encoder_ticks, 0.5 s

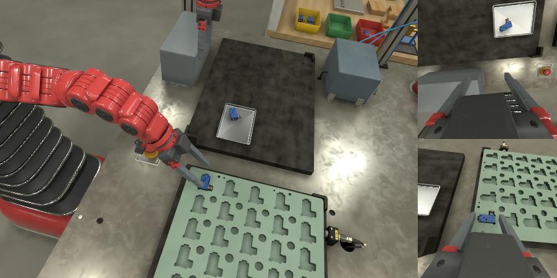R joints 31 11 -28 17 -39 -23 -11, 774 -152 62, 65 1 -76, 1 -100 -1, 55. L joints 42 29 -26 8 -4 -40 8, 680 213 189, 0 0 -100, 0 -100 0, 80. Torso joints 752. Camera 838 -526 700, -9 61 -79, 97 24 7
2399,2174,1731,2238,1610,1789,1917,55,2523,2374,1755,2137,2008,1597,2139,80,752

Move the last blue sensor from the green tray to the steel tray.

2398,2174,1735,2235,1611,1792,1924,55,2521,2375,1756,2137,2008,1598,2140,80,752
